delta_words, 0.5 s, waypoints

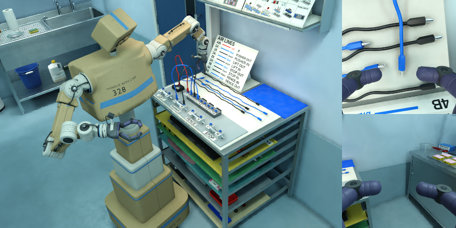R -203 783 1003, 100 9 5, 5 0 -100, 40, tips 0 -29 130, 0 28 131. L 109 1078 2014, -13 99 -7, -39 1 92, 40, tips 0 29 130, 0 -28 131. Base. Camera 1157, -6 58 81, 99 10 0

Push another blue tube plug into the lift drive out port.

R right 0t500501501i500499500 L down 24 away 3 tipaway 4 cw 1 tipright 8 open 1t500500500i500500500 B500500500
